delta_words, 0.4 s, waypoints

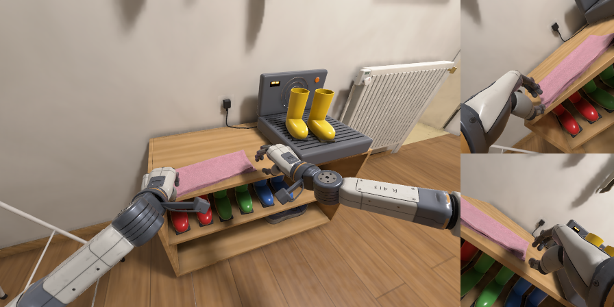R 107 372 454, -31 75 58, -36 -66 66, 25, tips 15 27 124, 24 67 125, 6 67 125, -10 41 66, -21 39 59. L -164 388 355, -8 89 45, 13 46 -88, 22, tips 15 -28 124, 23 -65 125, 6 -66 125, -10 -40 66, -21 -39 59. Head -19 36. Camera 430, 0 59 81, 100 0 0

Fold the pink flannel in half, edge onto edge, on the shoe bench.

R close 1t500500500i500500500m500500500r500500500l501501499 L left 11 up 25 near 30 tipaway 7 tipleft 1 close 1t500500500i500499500m500500500r500500500l501500500
